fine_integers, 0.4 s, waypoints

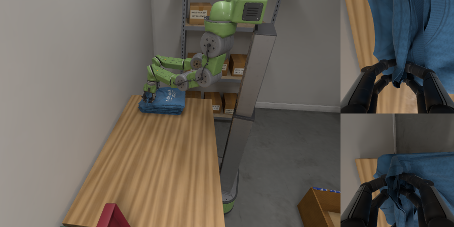R 599 -173 88, 21 5 -98, -95 -22 -22, 2, tips 19 -9 145, 18 9 144, -18 9 144, -18 -9 144. L 561 -4 88, 20 4 -98, -95 -22 -21, 2, tips 17 10 145, 18 -8 144, -18 -8 144, -18 10 144. Base. Camera -25 1089 868, 28 -76 -59, -94 -35 0
59922,-17256,8810,-23205,18431,-1985,238,1920,-928,14454,1842,911,14426,-1842,859,14366,-1842,-859,14393,56114,-377,8788,-23248,18539,-1949,192,1735,1035,14469,1842,-756,14363,-1842,-794,14415,-1842,958,14422,0,0,0

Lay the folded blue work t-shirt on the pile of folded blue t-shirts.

60109,-17187,9010,-23294,18446,-1908,1628,1800,-1678,14676,1842,1633,14644,-1842,1662,14696,-1842,-1697,14637,56302,-308,8988,-23337,18408,-1983,1667,1836,1742,14573,1842,-1668,14582,-1842,-1627,14628,-1842,1668,14631,16,7,2
